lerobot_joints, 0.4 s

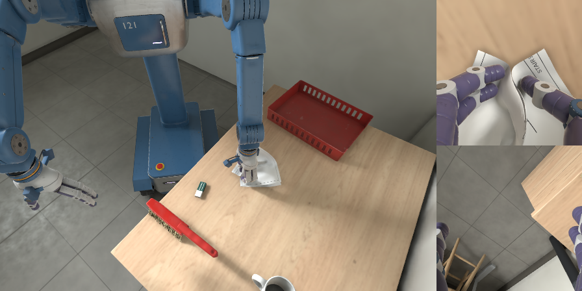R joints 123 0 64 0 -57 -90, 670 -225 199, 2 0 -100, 0 100 0, 126, tips 0 -75 146, 12 74 147, -12 74 147. L joints 115 11 90 -11 -23 15, 548 293 18, 1 0 -100, -96 -26 -1, 20, tips 0 21 143, 12 -13 144, -12 -19 146. Torso joints 590. Camera 997 153 799, -60 6 -80, 13 99 -2
{"right_j1.pos": 123.1, "right_j2.pos": 0.0, "right_j3.pos": 64.0, "right_j4.pos": 0.1, "right_j5.pos": -56.7, "right_j6.pos": -90.1, "right_grip.pos": 100, "right_thumb_x.pos": 0.0, "right_thumb_y.pos": -74.9, "right_thumb_z.pos": 145.6, "right_index_x.pos": 11.5, "right_index_y.pos": 73.6, "right_index_z.pos": 146.7, "right_middle_x.pos": -11.5, "right_middle_y.pos": 73.6, "right_middle_z.pos": 146.7, "left_j1.pos": 115.0, "left_j2.pos": 11.3, "left_j3.pos": 90.1, "left_j4.pos": -11.0, "left_j5.pos": -23.4, "left_j6.pos": 15.0, "left_grip.pos": 15, "left_thumb_x.pos": 0.0, "left_thumb_y.pos": 20.6, "left_thumb_z.pos": 143.0, "left_index_x.pos": 11.5, "left_index_y.pos": -12.5, "left_index_z.pos": 143.9, "left_middle_x.pos": -11.5, "left_middle_y.pos": -19.5, "left_middle_z.pos": 145.5, "t1.pos": 589.7}

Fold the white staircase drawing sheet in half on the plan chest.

{"right_j1.pos": 123.0, "right_j2.pos": 0.0, "right_j3.pos": 63.9, "right_j4.pos": 0.1, "right_j5.pos": -56.7, "right_j6.pos": -90.1, "right_grip.pos": 100, "right_thumb_x.pos": 0.0, "right_thumb_y.pos": -74.9, "right_thumb_z.pos": 145.6, "right_index_x.pos": 11.5, "right_index_y.pos": 73.6, "right_index_z.pos": 146.8, "right_middle_x.pos": -11.5, "right_middle_y.pos": 73.6, "right_middle_z.pos": 146.8, "left_j1.pos": 115.8, "left_j2.pos": 11.4, "left_j3.pos": 90.6, "left_j4.pos": -11.0, "left_j5.pos": -23.9, "left_j6.pos": 15.1, "left_grip.pos": 0, "left_thumb_x.pos": 0.0, "left_thumb_y.pos": 12.1, "left_thumb_z.pos": 141.3, "left_index_x.pos": 11.5, "left_index_y.pos": -6.5, "left_index_z.pos": 143.5, "left_middle_x.pos": -11.5, "left_middle_y.pos": -7.2, "left_middle_z.pos": 143.1, "t1.pos": 589.7}
